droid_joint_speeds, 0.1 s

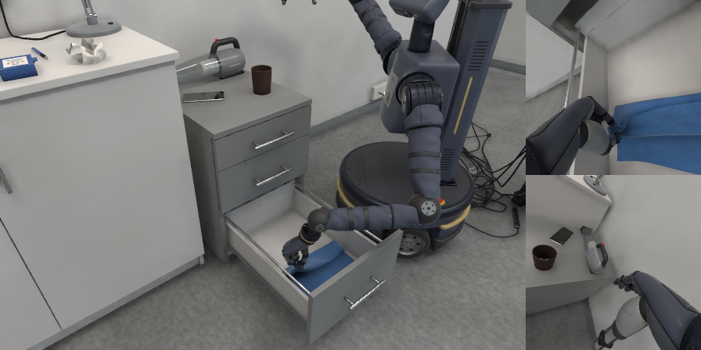R joints 141 44 -87 86 -81 104 -136, 470 -230 873, 0 0 -100, 100 0 0, 96, tips 15 -12 123, 21 106 124, 4 106 125, -13 107 122, -28 104 102. L joints -7 40 4 89 43 -61 -23, 419 467 160, -19 19 -96, -93 27 24, 0, tips 16 -39 123, 16 -57 124, 7 -45 63, -10 -43 56, -22 -42 51. Torso joints 169. Camera 415 1347 1140, 11 -82 -57, -99 -12 -2

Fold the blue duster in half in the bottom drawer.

[0.00, 0.00, 0.00, 0.00, 0.00, 0.00, 0.00, 0.00, 0.000, 0.000, 0.000, 0.000, 0.000, 0.000, 0.000, 0.000, 0.000, 0.000, 0.000, 0.000, 0.000, 0.000, 0.000, 0.00, 0.00, 0.00, 0.00, 0.00, 0.00, 0.00, 1.00, 0.000, 0.000, 0.000, 0.000, 0.000, 0.000, 0.000, 0.000, 0.000, 0.000, 0.000, 0.000, 0.000, 0.000, 0.000, 0.000]
